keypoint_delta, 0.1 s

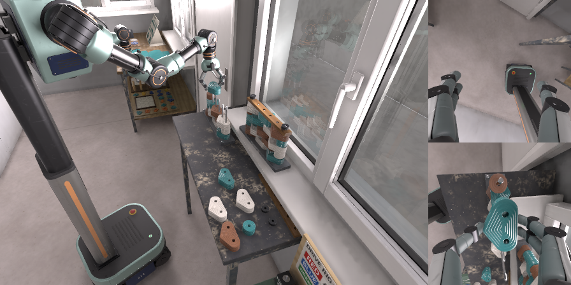R -8 567 1164, 10 99 3, 95 -10 30, 52, tips 0 -34 145, 12 35 146, -12 35 146. L -478 605 1379, 0 100 0, 65 0 -76, 126, tips 0 75 145, 12 -74 147, -12 -74 147. Base. Camera 782, 0 62 78, 100 0 0

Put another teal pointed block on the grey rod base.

R499503499515499504487502495t500523494i500482496m500482496 L500500500 B500500500
